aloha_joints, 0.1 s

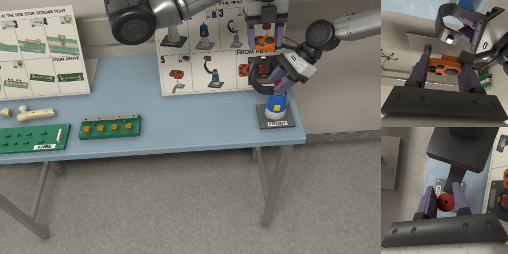R joints 1 37 -71 94 62 -36 -75, 131 -93 946, -21 61 -76, 95 32 0, 31. L joints 8 10 -72 110 31 -107 82, 134 -42 1099, -34 -1 -94, 3 -100 0, 55. Torso joints 729. Camera -539 96 1637, 61 7 -79, 1 -100 -8
[0.142, 0.176, -1.261, 1.926, 0.547, -1.866, 1.425, 0.58, 0.019, 0.652, -1.236, 1.633, 1.076, -0.635, -1.310, 0.33, 0.729]

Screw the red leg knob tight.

[0.143, 0.176, -1.260, 1.926, 0.547, -1.866, 1.425, 0.48, -0.041, 0.655, -1.182, 1.647, 1.012, -0.568, -1.200, 0.26, 0.729]
